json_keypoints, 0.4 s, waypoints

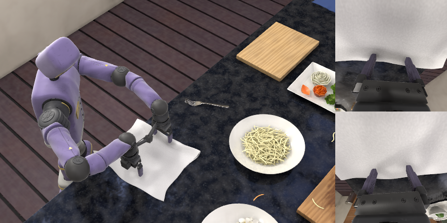R 301 -226 28, -1 0 -100, 79 -61 -1, 67. L 419 -72 27, -1 1 -100, -79 61 1, 66. Camera 503 -1168 1440, -3 66 -75, 100 -3 -6
{"right": {"points": [301.8, -225.1, 147.9, 266.4, -199.1, 28.1, 335.1, -252.0, 27.7]}, "left": {"points": [420.7, -72.6, 147.2, 385.3, -45.5, 27.7, 453.7, -98.3, 26.7]}}

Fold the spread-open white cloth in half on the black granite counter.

{"right": {"points": [300.0, -225.3, 133.7, 269.8, -202.8, 13.8, 329.0, -248.3, 13.6]}, "left": {"points": [418.9, -72.2, 132.7, 388.3, -48.9, 12.8, 448.7, -95.5, 12.7]}}
